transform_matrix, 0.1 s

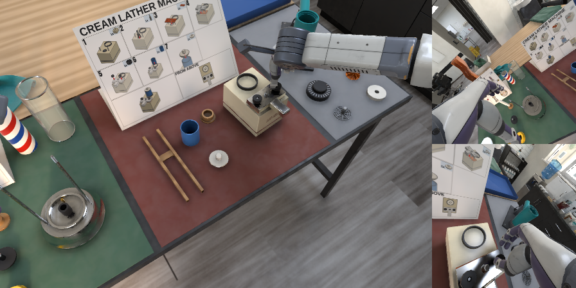R 669 -392 144, 0 0 -100, 73 -68 0, 27, tips 18 25 125, 24 67 125, 6 68 125, -10 40 66, -21 39 60. L 564 234 409, 0 0 -100, -100 0 0, 96, tips 15 12 123, 21 -106 124, 4 -106 125, -13 -107 122, -28 -104 102. Camera 227 82 794, 45 -29 -84, -54 -84 0
right matrix: 0.683 0.731 0.004 0.669 0.731 -0.683 -0.001 -0.392 0.002 0.003 -1.000 0.144; gripper: 0.027; thumb: 0.018 0.025 0.125; index: 0.024 0.067 0.125; middle: 0.006 0.068 0.125; ring: -0.010 0.040 0.066; little: -0.021 0.039 0.060
left matrix: 0.001 -1.000 -0.001 0.564 -1.000 -0.001 -0.002 0.234 0.002 0.001 -1.000 0.409; gripper: 0.096; thumb: 0.015 0.012 0.123; index: 0.021 -0.106 0.124; middle: 0.004 -0.106 0.125; ring: -0.013 -0.107 0.122; little: -0.028 -0.104 0.102

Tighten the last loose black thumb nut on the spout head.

right matrix: 0.567 0.824 0.004 0.668 0.824 -0.567 0.000 -0.394 0.002 0.003 -1.000 0.142; gripper: 0.024; thumb: 0.015 0.028 0.124; index: 0.023 0.068 0.126; little: -0.021 0.039 0.059
left matrix: 0.001 -1.000 0.000 0.564 -1.000 -0.001 -0.001 0.233 0.001 0.000 -1.000 0.409
